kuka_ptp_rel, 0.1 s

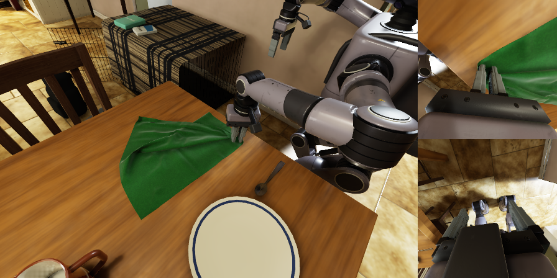R joints 103 6 -85 86 103 -97 81, 403 18 889, 0 0 -100, 0 -100 0, 94. L joints 53 111 -62 126 -84 76 152, 258 472 779, 1 0 -100, 71 71 1, 13. Torso joints 208. Camera 40 888 1278, 42 -51 -75, -73 -68 6

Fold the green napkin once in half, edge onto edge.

L: GRIP(24.0)
